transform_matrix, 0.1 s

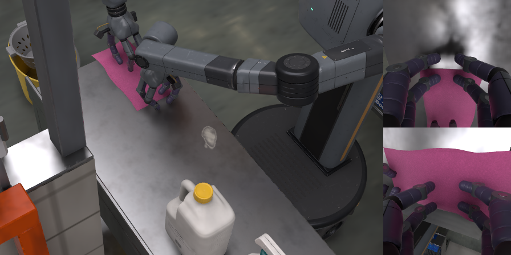R 563 -366 868, -3 34 -94, 6 -94 -34, 42, tips 22 -30 176, 22 31 176, -22 30 176, -22 -30 176. L 565 -194 860, 0 3 -100, 100 1 0, 24, tips 22 22 176, 22 -21 176, -22 -22 176, -22 21 176. Camera 1271 787 2453, -37 -43 -82, -82 58 7
right matrix: 0.998 0.062 -0.030 0.563 0.069 -0.937 0.344 -0.366 -0.007 -0.345 -0.939 0.868; gripper: 0.042; thumb: 0.022 -0.030 0.176; index: 0.022 0.031 0.176; middle: -0.022 0.030 0.176; ring: -0.022 -0.030 0.176
left matrix: -0.006 1.000 0.002 0.565 0.999 0.006 0.031 -0.194 0.031 0.002 -1.000 0.860; gripper: 0.024; thumb: 0.022 0.022 0.176; index: 0.022 -0.021 0.176; middle: -0.022 -0.022 0.176; ring: -0.022 0.021 0.176

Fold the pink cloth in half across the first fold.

right matrix: 0.998 0.056 -0.035 0.562 0.065 -0.938 0.342 -0.372 -0.014 -0.343 -0.939 0.861; gripper: 0.057; index: 0.022 0.045 0.178; middle: -0.022 0.040 0.179; ring: -0.022 -0.031 0.176
left matrix: -0.007 1.000 -0.001 0.566 0.999 0.007 0.042 -0.194 0.042 -0.001 -0.999 0.856; thumb: 0.022 0.021 0.175; index: 0.022 -0.022 0.175; middle: -0.022 -0.023 0.177; ring: -0.022 0.022 0.176
